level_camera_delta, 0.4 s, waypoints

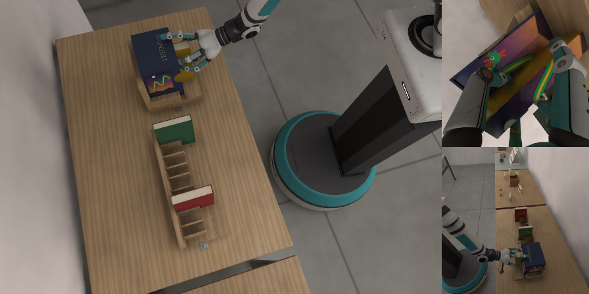R -127 868 639, -89 39 -24, 25 0 -97, 35, tips 0 -25 144, 89 -29 145, 15 21 145, -15 21 145, -89 -29 145. Base. Camera 1039, 1 94 34, 100 -2 0

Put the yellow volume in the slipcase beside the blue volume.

R542500510500499500520t500487503i515496491m504506501r495506501l484494490 B500500500
